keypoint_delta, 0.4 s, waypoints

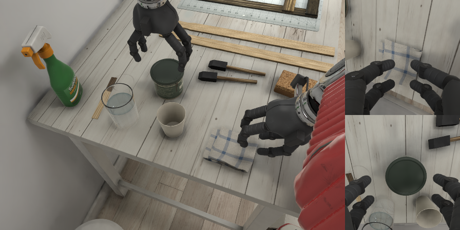R -61 438 471, 0 100 0, 93 0 -37, 97, tips 18 -57 147, 18 56 147, -18 57 147, -18 -57 147. L 137 495 266, -38 91 17, 87 42 -25, 23, tips 19 20 147, 18 -20 147, -18 -20 147, -18 20 147. Camera 561, -6 82 56, 100 8 0

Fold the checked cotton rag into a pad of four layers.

R501500499495499503504499499t500500500i500500500m500500500r500500500 L456497534528502506560528488t500493498i500510498m500508498r500492498
